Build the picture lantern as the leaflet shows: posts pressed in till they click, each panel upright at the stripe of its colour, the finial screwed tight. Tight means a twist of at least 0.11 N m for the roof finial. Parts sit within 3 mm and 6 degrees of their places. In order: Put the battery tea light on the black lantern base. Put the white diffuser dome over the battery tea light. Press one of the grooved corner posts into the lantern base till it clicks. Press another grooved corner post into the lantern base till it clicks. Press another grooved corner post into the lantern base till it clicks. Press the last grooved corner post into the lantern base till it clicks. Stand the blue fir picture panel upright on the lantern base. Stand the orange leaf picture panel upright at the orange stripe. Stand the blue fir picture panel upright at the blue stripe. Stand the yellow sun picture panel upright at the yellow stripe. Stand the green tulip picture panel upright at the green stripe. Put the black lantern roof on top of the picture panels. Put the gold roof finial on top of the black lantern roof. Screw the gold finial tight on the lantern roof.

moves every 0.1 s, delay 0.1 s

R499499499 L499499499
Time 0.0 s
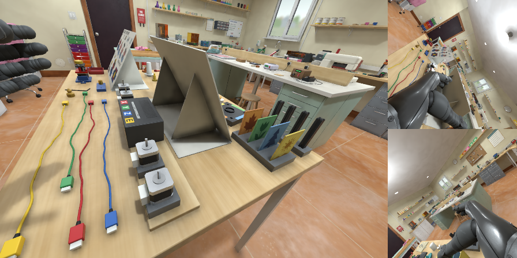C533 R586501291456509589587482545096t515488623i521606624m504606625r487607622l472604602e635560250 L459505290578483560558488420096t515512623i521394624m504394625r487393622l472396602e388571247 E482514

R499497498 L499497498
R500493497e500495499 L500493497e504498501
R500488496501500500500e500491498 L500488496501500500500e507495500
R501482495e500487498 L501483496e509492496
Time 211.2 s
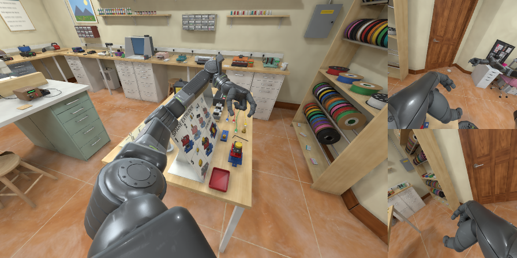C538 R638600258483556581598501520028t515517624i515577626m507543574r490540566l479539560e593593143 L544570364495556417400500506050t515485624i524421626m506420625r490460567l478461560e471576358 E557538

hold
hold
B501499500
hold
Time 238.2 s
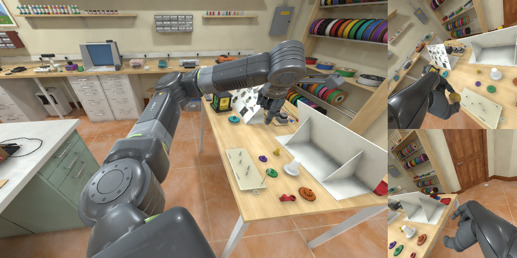C538 R638600258483556581598501520028t515517624i515577626m507543574r490540566l479539560e593593143 L565569353500600499454499411011t515472624i515436625m507455563r490457556l478458551e483547360 E557538

B478565483
B478563483
B480558485
B482552487
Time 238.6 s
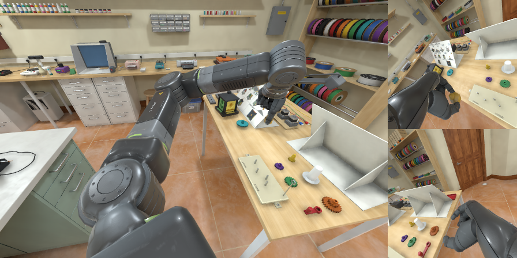C538 R638600258484557581598500520028t515517624i515577626m507543574r490540566l479539560e594593142 L565569353500600499454499411011t515472624i515436625m507455563r490457556l478458551e485546359 E557538

B484545488
B486537490
B490527493
B494517496
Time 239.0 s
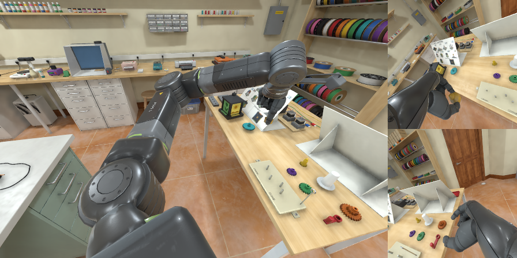C538 R638600258484557581598500520028t515517624i515577626m507543574r490540566l479539560e594593142 L566569353500600499454499411011t515472624i515436625m507455563r490457556l478458551e485546358 E557538

hold
hold
hold
hold
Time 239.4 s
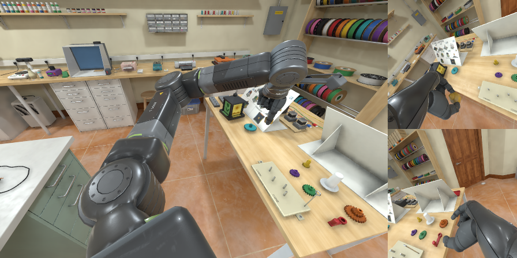C538 R638600258483556581598501520028t515517624i515577626m507543574r490540566l479539560e593593143 L565569353500600500454499411011t515472624i515436625m507455563r490457556l478458551e484546359 E557538

hold
hold
hold
hold
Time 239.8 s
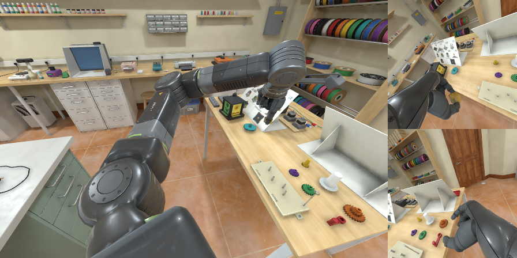C538 R638600258483556581598501520028t515517624i515577626m507543574r490540566l479539560e593593143 L565569353500600499454499411011t515472624i515436625m507455563r490457556l478458551e484546359 E557538

L500499499
hold
hold
hold
B501503499
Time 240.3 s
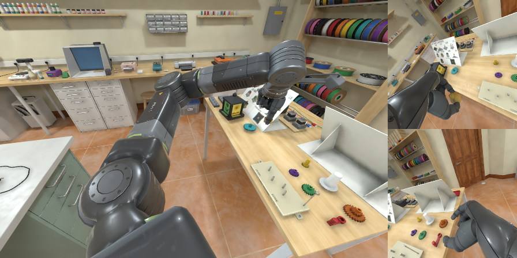C538 R638600258483556581598501520028t515517624i515577626m507543574r490540566l479539560e593593143 L565569353500600499454499411011t515472624i515436625m507455563r490457556l478458551e484547359 E557538

B503509498
B504515496
B506521494
Lt500489497l500500499 B508527493
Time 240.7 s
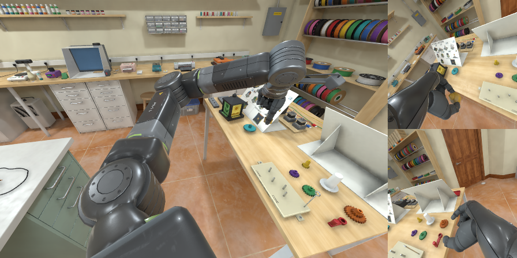C537 R638600259483556581598501520028t515517624i515577626m507543574r490540566l479539560e592593145 L565569354500600500454500411011t515472624i515436625m507455563r490457556l478458551e483547362 E557538

B510533491
B512538490
B513543488
B515548487
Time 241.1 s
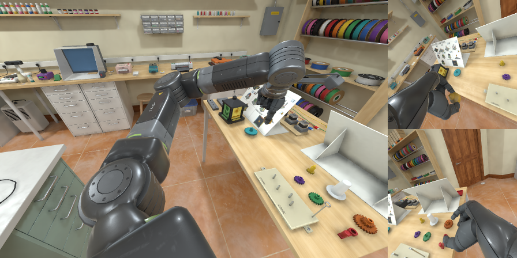C537 R638600259483556581598501520028t515517624i515577626m507543574r490540566l479539560e592593146 L565569354500600500454500411011t515472624i515436625m507455563r490457556l478458551e484547362 E557538

B516552486
B517556485
B518560484
B520564483
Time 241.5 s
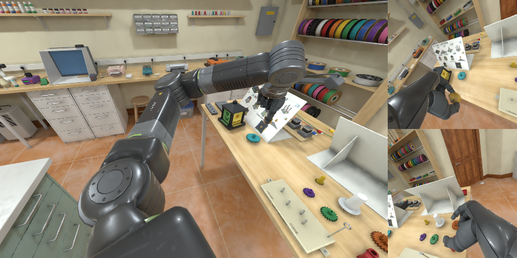C537 R638600258483556581598501520028t515517624i515577626m507543574r490540566l479539560e592593146 L565569354500600500454499411011t515472624i515436625m507455563r490457556l478458551e484547363 E557538

B521566482
B521567482
B522570481
B523572481
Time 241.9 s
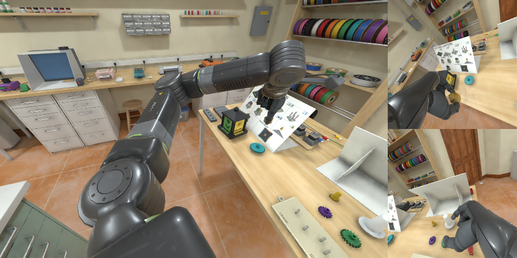C538 R638600258483556581598501520028t515517624i515577626m507543574r490540566l479539560e591593146 L565569354500600499454499411011t515472624i515436625m507455563r490457556l478458551e484547363 E557538

B523572480
B522571480
B522571480
B522570481
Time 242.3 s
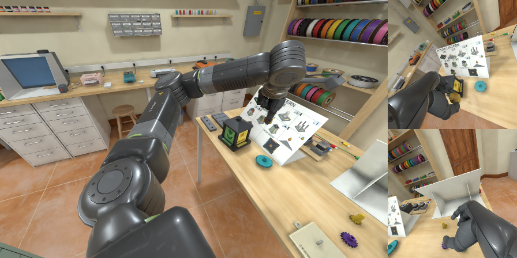C538 R638600258483556581598501520028t515517624i515577626m507543574r490540566l479539560e592593146 L565570353500600499454499411011t515472624i515436625m507455563r490457556l478458551e484547363 E557538

B522569482
B522569482
B520565482
B520564483
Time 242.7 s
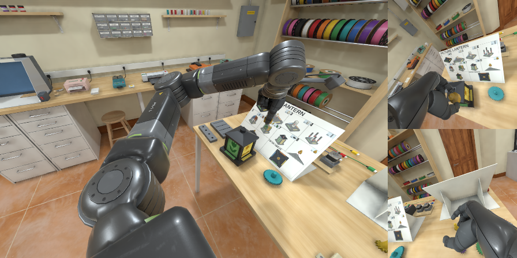C538 R638600258483556581598501520028t515517624i515577626m507543574r490540566l479539560e592593146 L565569353500600499454499411011t515472624i515436625m507455563r490457556l478458551e484547363 E557538

B518559484
B517556485
B516552486
B515547487
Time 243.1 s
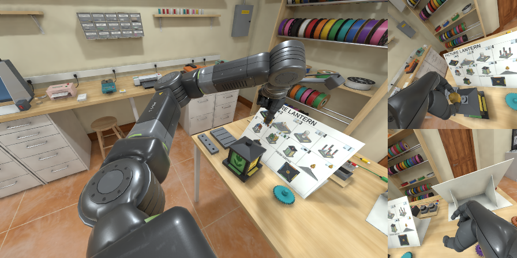C538 R638600258483556581598501520028t515517624i515577626m507543574r490540566l479539560e592593145 L565570353500600499454499411011t515472624i515436625m507455563r490457556l478458551e484547361 E557538

B513542489
B511536490
B509531492
B508526493
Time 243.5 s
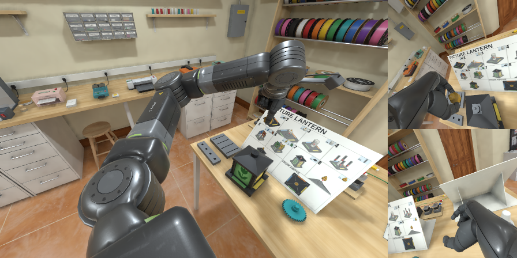C538 R638600258483557581598501520028t515517624i515577626m507543574r490540566l479539560e593593143 L565570353500600499454499411011t515472624i515436625m507455563r490457556l478458551e484546360 E557538

B506520495
B504514496
B502508498
Lt502489498
